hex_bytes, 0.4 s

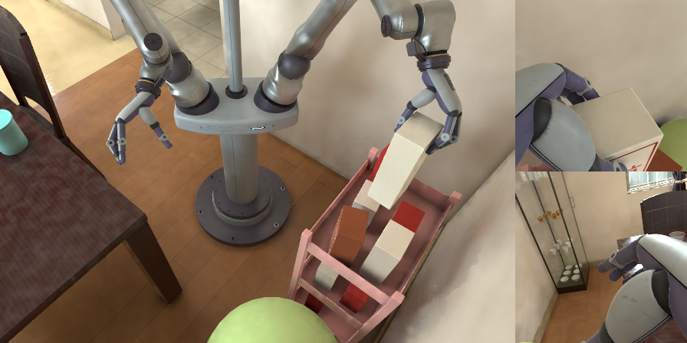R -286 692 580, 32 65 -69, -84 -15 -53, 106, tips 16 -10 136, 28 112 138, 6 112 138, -17 113 134. L 360 593 535, -37 87 -33, -70 -4 71, 64, tips 17 -10 137, 26 -90 138, 6 -90 138, -15 -90 134. Camera 1758, 0 80 60, 100 0 0

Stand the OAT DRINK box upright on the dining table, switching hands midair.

83C7C97B2A2B8F66CA00C800800800800800800800800800800800800A69BE698B7127DD99988E800800800800800800800800800800800800
